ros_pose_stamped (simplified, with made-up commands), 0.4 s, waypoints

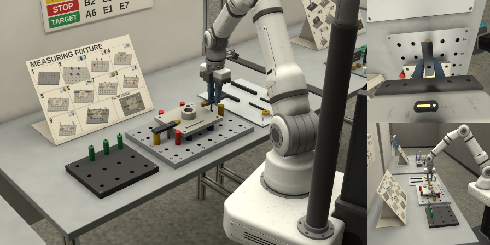R 487 -297 105, 0 1 -100, -97 25 1, 24. Camera -390 1185 949, 49 -72 -48, -83 -56 0
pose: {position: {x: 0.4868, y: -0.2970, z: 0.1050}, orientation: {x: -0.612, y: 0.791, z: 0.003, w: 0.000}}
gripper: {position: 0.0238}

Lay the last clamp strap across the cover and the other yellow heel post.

pose: {position: {x: 0.4877, y: -0.2927, z: 0.1037}, orientation: {x: -0.611, y: 0.791, z: 0.004, w: 0.002}}
gripper: {position: 0.0000}
